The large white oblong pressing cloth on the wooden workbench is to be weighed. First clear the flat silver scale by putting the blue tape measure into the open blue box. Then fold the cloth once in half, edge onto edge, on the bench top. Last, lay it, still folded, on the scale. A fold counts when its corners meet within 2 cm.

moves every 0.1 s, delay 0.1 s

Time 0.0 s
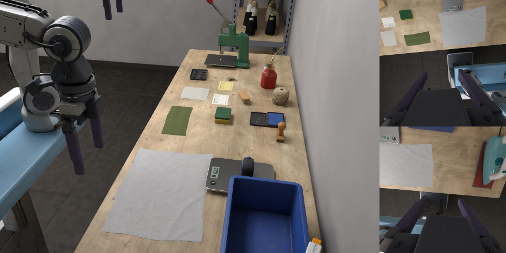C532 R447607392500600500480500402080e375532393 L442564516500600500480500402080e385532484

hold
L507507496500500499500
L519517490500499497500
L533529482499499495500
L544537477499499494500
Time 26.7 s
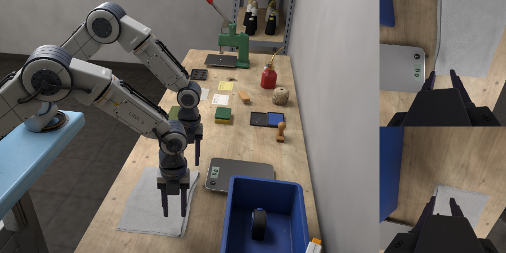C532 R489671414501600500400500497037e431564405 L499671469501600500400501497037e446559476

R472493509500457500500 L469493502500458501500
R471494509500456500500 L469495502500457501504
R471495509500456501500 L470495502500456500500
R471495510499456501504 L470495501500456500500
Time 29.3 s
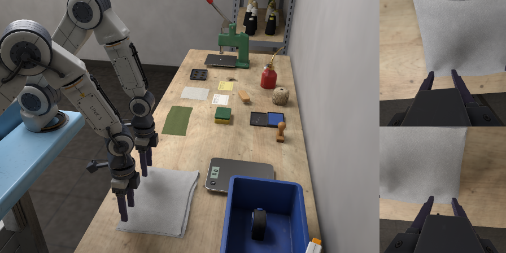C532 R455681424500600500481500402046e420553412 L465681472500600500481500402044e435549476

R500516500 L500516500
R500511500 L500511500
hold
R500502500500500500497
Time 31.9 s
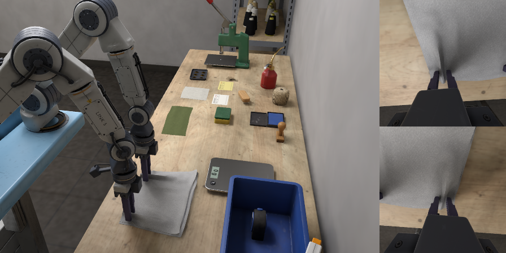C532 R456686426501600500481500402018e423558414 L464686469500600500481500402018e440553474

R500502503 L499503497
hold
L499503499500500500500
hold
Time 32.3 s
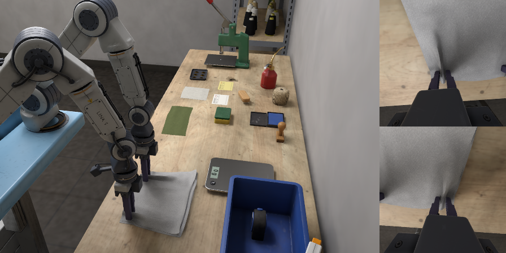C532 R456686427500600499480499402015e423558415 L464686468500600500481500402015e440553474

hold
hold
hold
R500501500501500500492 L500502499500500500492
R500500500501500500492 L500501499500500500492
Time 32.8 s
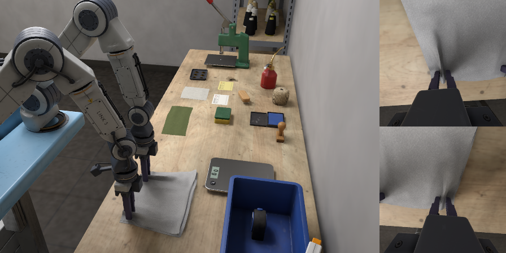C532 R456686427500600499480499402015e423558415 L464686468500600500481500402015e439553473

L500500499
R499499500500500500500 L500499500
hold
hold
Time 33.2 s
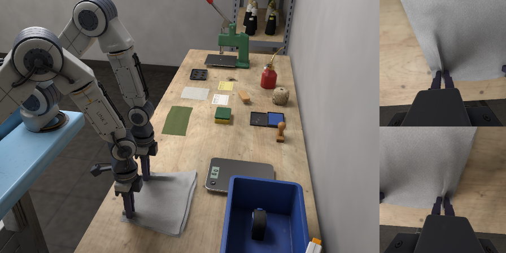C532 R456686427500600500480500402008e423558415 L464686468500600500481500402008e439553473

hold
hold
R500501500500500500508 L499501500500500500508
hold
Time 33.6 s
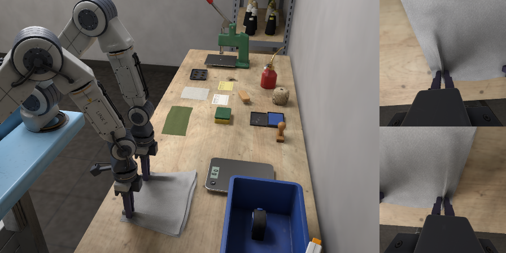C532 R456685427500600500481500402008e423557415 L464686468500600500481500402008e439553473

hold
R501501500500500500492 L500501500500500500492
R500500500500500500492 L500500500500500500492
R500499500500500500493 L500500500500500500493
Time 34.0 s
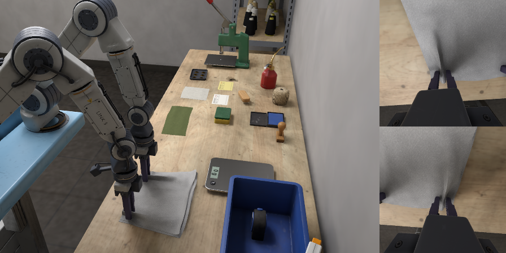C532 R456686427500600500481500402013e423558415 L464686468500600500481500402014e439553473

L500499500500500500495
hold
hold
hold
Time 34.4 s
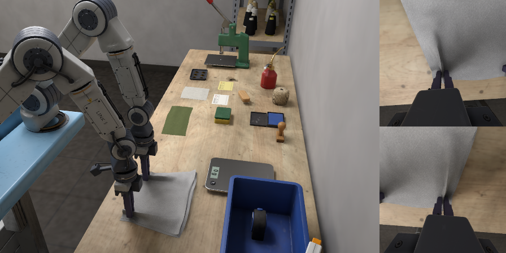C532 R456685427500600500481500402004e423557415 L464685468500600500481500402007e439553473

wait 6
R500500500500500500497
hold
hold
hold
hold
hold
R501490499 L502490500
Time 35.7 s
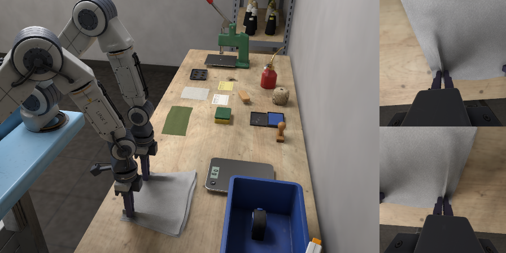C532 R456685427500600500480500402003e423557415 L464685468500600500481500402007e439553473

R503478499 L504478500
R507465501500500499500 L508465501
R512458504500500498500 L512457503500500499500
R519453510501500496500 L519453509500500498500
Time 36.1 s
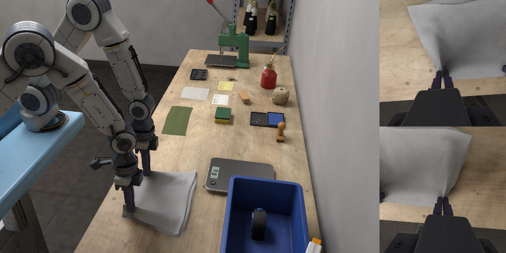C532 R457679427500600501480501402003e420554413 L465679468500600500481500402007e435550474

R525450516502499494500 L526450516500500497500
R531449521503499492500 L532449521500500496500
R535450524504499491500 L535449525500500495500
R537451526504499491500 L537451526500500494500
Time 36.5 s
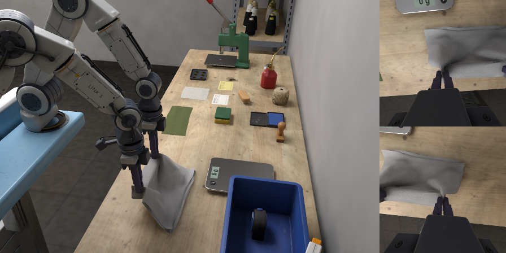C532 R465663432507600503481504402003e413548412 L473663473503600500481500402007e426543478

R540453528504500490500 L539453528501500494500
R543455530505500489500 L543456529501500493500
R546457531505500488500 L547458531501500493500
R550461533506499488500 L550461533501500491500
